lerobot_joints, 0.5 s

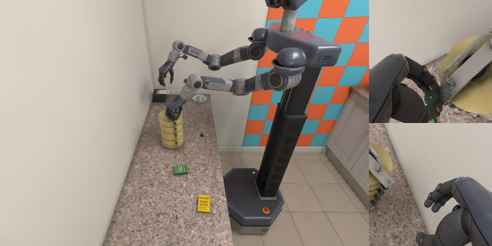R joints 29 69 -47 67 62 -81 -19, 640 -170 344, 0 0 -100, 77 64 0, 42, tips 15 19 125, 24 75 125, 6 75 125, -10 40 66, -21 39 60. L joints -59 60 71 89 -53 -69 -9, 576 99 258, 0 0 -100, -98 -21 0, 16, tips 15 -31 124, 24 -60 125, 6 -64 126, -9 -40 60, -21 -40 54. Torso joints 710. Base. Camera 474 1012 872, 4 -81 -58, -100 -3 -3
{"right_j1.pos": 28.9, "right_j2.pos": 69.0, "right_j3.pos": -47.3, "right_j4.pos": 66.7, "right_j5.pos": 61.7, "right_j6.pos": -80.7, "right_j7.pos": -18.5, "right_grip.pos": 43, "right_thumb_x.pos": 14.6, "right_thumb_y.pos": 18.7, "right_thumb_z.pos": 124.5, "right_index_x.pos": 23.9, "right_index_y.pos": 75.1, "right_index_z.pos": 125.3, "right_middle_x.pos": 6.3, "right_middle_y.pos": 75.3, "right_middle_z.pos": 125.3, "right_ring_x.pos": -9.9, "right_ring_y.pos": 40.5, "right_ring_z.pos": 65.6, "right_little_x.pos": -21.5, "right_little_y.pos": 38.9, "right_little_z.pos": 59.8, "left_j1.pos": -59.5, "left_j2.pos": 60.4, "left_j3.pos": 71.4, "left_j4.pos": 89.0, "left_j5.pos": -53.1, "left_j6.pos": -68.7, "left_j7.pos": -8.5, "left_grip.pos": 17, "left_thumb_x.pos": 15.4, "left_thumb_y.pos": -30.6, "left_thumb_z.pos": 124.1, "left_index_x.pos": 23.9, "left_index_y.pos": -60.1, "left_index_z.pos": 125.4, "left_middle_x.pos": 5.8, "left_middle_y.pos": -63.9, "left_middle_z.pos": 125.8, "left_ring_x.pos": -9.5, "left_ring_y.pos": -40.4, "left_ring_z.pos": 60.3, "left_little_x.pos": -20.8, "left_little_y.pos": -39.6, "left_little_z.pos": 54.2, "t1.pos": 709.8, "forward.pos": 0.0, "left.pos": 0.0, "turn_left.pos": 0.0}

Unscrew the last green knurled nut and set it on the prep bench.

{"right_j1.pos": 28.9, "right_j2.pos": 68.9, "right_j3.pos": -47.3, "right_j4.pos": 66.8, "right_j5.pos": 61.7, "right_j6.pos": -80.7, "right_j7.pos": -18.5, "right_grip.pos": 43, "right_thumb_x.pos": 14.8, "right_thumb_y.pos": 18.6, "right_thumb_z.pos": 124.5, "right_index_x.pos": 23.8, "right_index_y.pos": 75.1, "right_index_z.pos": 125.2, "right_middle_x.pos": 6.3, "right_middle_y.pos": 75.4, "right_middle_z.pos": 125.2, "right_ring_x.pos": -9.9, "right_ring_y.pos": 40.4, "right_ring_z.pos": 65.7, "right_little_x.pos": -21.3, "right_little_y.pos": 39.0, "right_little_z.pos": 59.5, "left_j1.pos": -60.8, "left_j2.pos": 61.9, "left_j3.pos": 69.4, "left_j4.pos": 82.2, "left_j5.pos": -72.0, "left_j6.pos": -69.6, "left_j7.pos": 22.7, "left_grip.pos": 2, "left_thumb_x.pos": 16.4, "left_thumb_y.pos": -43.1, "left_thumb_z.pos": 120.6, "left_index_x.pos": 22.9, "left_index_y.pos": -53.8, "left_index_z.pos": 123.4, "left_middle_x.pos": 6.1, "left_middle_y.pos": -54.3, "left_middle_z.pos": 122.2, "left_ring_x.pos": -10.0, "left_ring_y.pos": -41.5, "left_ring_z.pos": 56.5, "left_little_x.pos": -20.9, "left_little_y.pos": -40.8, "left_little_z.pos": 51.7, "t1.pos": 710.6, "forward.pos": 0.0, "left.pos": 0.1, "turn_left.pos": 0.0}
